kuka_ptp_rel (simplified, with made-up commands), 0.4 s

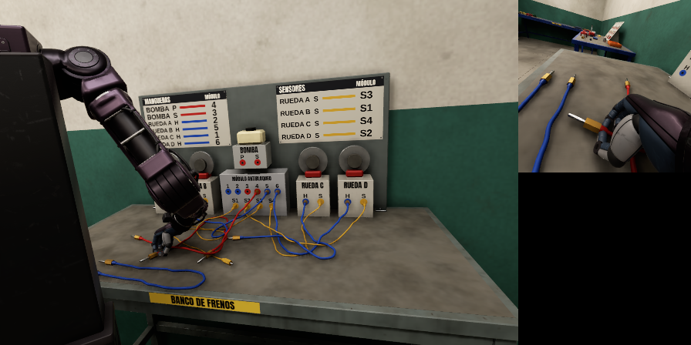R joints -38 21 20 97 80 -60 -53, 191 -249 -2, -17 40 -90, 92 38 0, 0, tips 14 29 90, 16 45 91, 5 37 56, -8 33 50, -18 34 45. Torso joints 885. Base. Camera -688 -199 423, 88 -41 -22, -44 -90 -7

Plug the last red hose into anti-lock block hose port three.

SET_index({index_x 0.0, index_y -0.9, index_z -0.6})
SET_middle({middle_x 0.0, middle_y 0.5, middle_z -1.0})
SET_ring({ring_x 0.0, ring_y 0.5, ring_z -1.0})
SET_little({little_x -0.2, little_y -0.2, little_z -1.4})
